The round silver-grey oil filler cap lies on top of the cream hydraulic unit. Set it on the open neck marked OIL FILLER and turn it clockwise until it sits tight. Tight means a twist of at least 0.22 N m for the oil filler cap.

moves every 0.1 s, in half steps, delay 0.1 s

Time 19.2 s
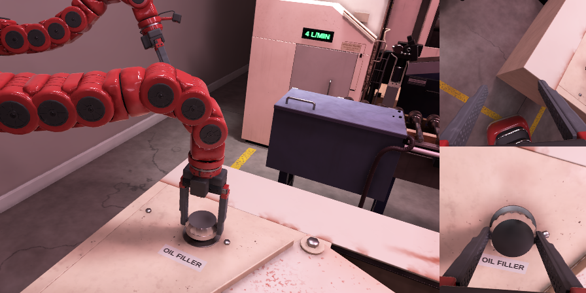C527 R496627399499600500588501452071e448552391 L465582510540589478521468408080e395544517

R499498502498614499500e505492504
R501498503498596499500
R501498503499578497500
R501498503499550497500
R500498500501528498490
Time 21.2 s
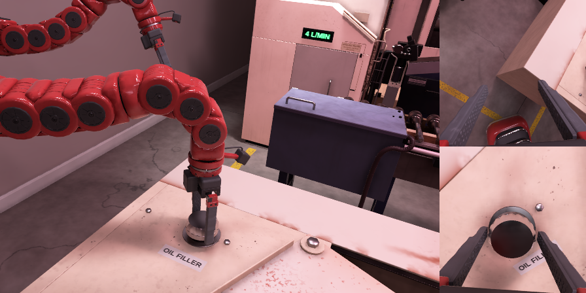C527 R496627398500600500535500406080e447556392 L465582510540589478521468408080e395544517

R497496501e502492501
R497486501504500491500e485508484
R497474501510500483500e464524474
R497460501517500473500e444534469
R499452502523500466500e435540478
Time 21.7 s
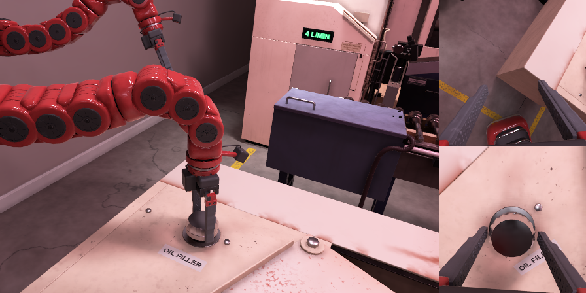C527 R497625399507600503534501406080e441560389 L465582510540589478521468408080e395544517

R503444504524500463500e432538494
R505440504525500461500e437536512
R503440504525500461500e445536527
R501442503524500463500 L498498499
R499446502523500465500
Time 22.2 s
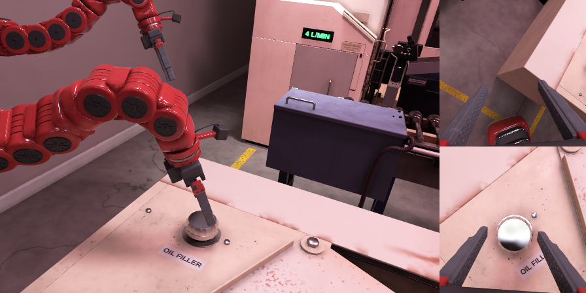C527 R497612400535591521536508407080e427568392 L465582510540589478521468408080e395544517

R500446500522500464500
R502444501523500462500e468532516 Le499500502
R502444501523500462500
R502448501518500467500 L498498499
R500456500516500472500
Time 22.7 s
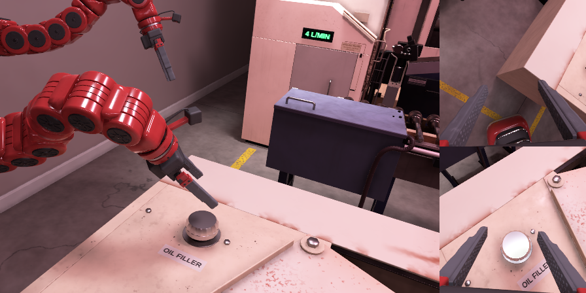C527 R498601400558573536539514409080e419574396 L465582510540589478521468408080e395544517

R499472502510500483500
R499486502
hold
R498496499
hold
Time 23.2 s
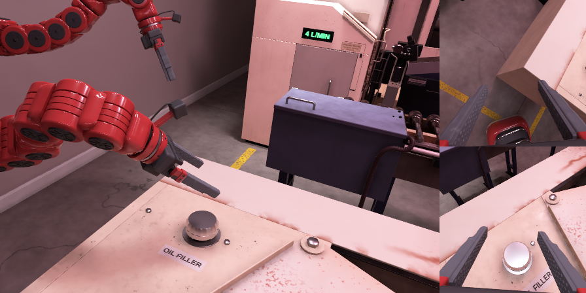C527 R498596400565564540540515410080e417575397 L465582510540589478521468408080e395544517

hold
hold
hold
hold
hold
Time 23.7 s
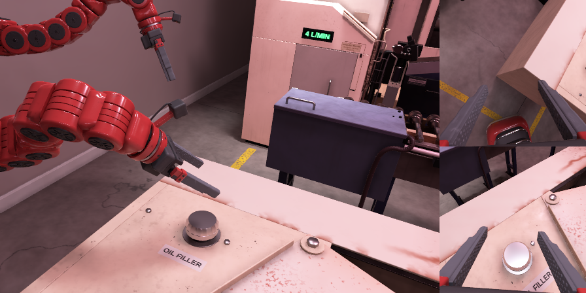C527 R498596400565565540540515410080e417575397 L465582510540589478521468408080e395544517

hold
hold
hold
hold
hold
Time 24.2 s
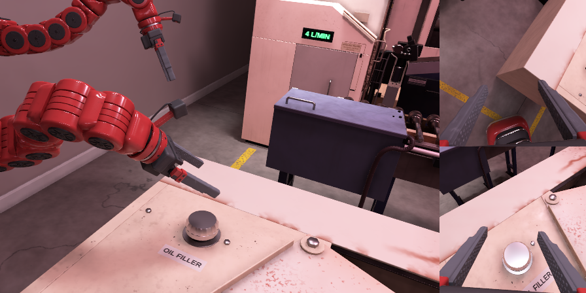C527 R498596400565565540540515410080e417575397 L465582510540589478521468408080e395544517

done
